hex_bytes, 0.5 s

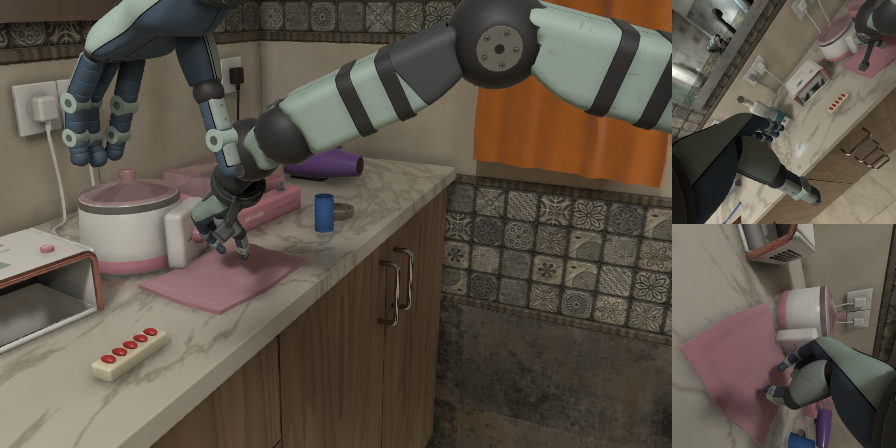R -143 319 802, 23 90 38, -85 0 52, 15, tips 12 20 105, 13 59 105, 5 37 62, -8 34 56. L -110 93 400, 0 100 0, 90 0 -43, 81, tips 13 10 103, 18 -89 104, 3 -89 105, -11 -90 102. Camera 370, 0 33 94, 100 0 0

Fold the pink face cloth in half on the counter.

8E17FC9BB8077E6821CFF800800800800800800800800800800800800800800800800800800000800800800800800800800800800800800800
